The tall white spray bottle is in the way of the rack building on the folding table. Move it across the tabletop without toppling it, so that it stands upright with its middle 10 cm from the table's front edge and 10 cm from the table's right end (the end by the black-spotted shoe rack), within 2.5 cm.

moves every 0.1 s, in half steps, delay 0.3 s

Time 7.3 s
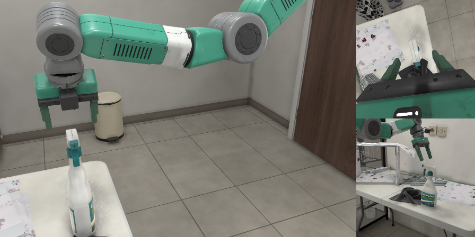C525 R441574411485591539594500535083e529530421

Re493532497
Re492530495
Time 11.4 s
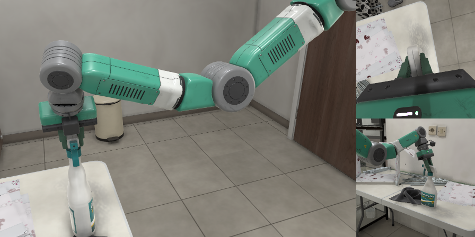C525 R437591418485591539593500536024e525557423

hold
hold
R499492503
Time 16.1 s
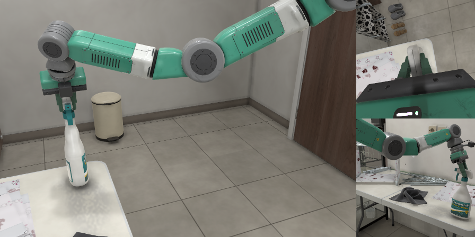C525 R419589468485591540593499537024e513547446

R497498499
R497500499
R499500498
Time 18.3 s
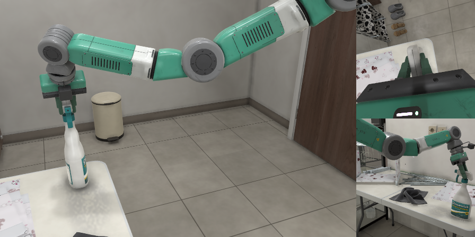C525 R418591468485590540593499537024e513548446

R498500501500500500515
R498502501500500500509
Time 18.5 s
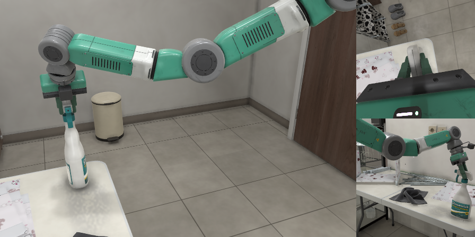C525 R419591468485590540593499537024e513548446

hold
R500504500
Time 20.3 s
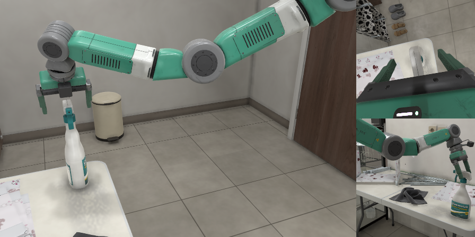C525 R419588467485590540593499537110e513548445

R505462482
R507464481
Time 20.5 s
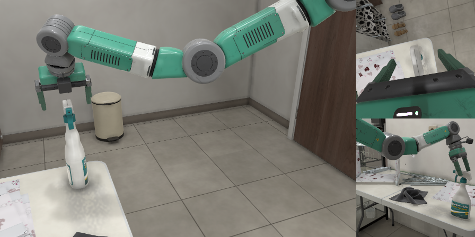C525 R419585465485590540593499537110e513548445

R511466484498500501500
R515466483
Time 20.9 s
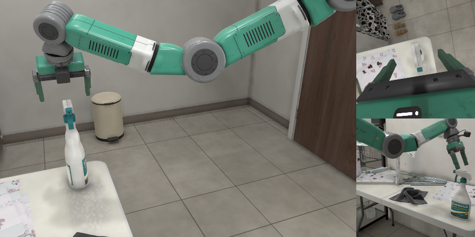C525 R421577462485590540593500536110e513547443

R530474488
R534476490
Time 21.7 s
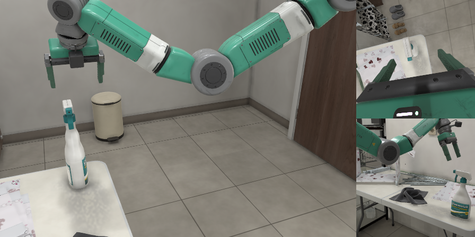C525 R433566457484591539593501536110e518554440

hold
R501500502
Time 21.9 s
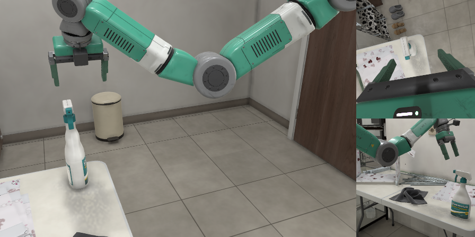C525 R436565456484591539593501537110e519556437

hold
hold
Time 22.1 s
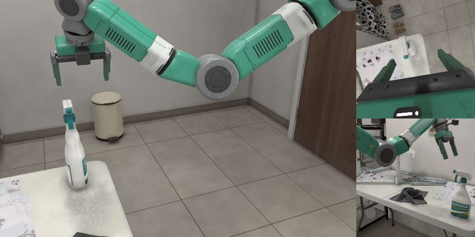C525 R436565456484591539593501536110e520556436

hold
hold
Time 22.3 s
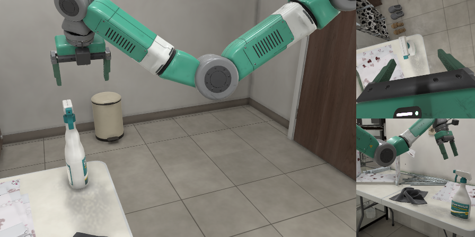C525 R436565457484591539593500536110e520556436

hold
hold
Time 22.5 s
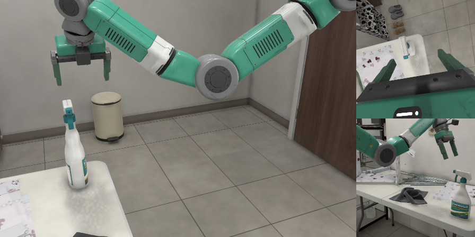C525 R436565457484591539593500536110e520556436

hold
hold
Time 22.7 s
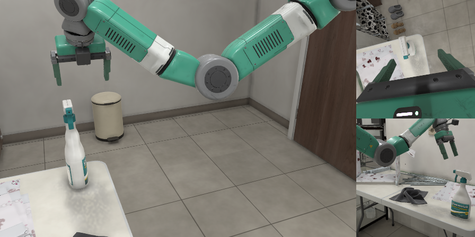C525 R436565457484591539593500536110e520556436

hold
hold
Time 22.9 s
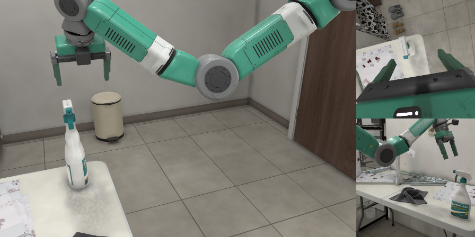C525 R436565457484591539593500536110e520556436

done
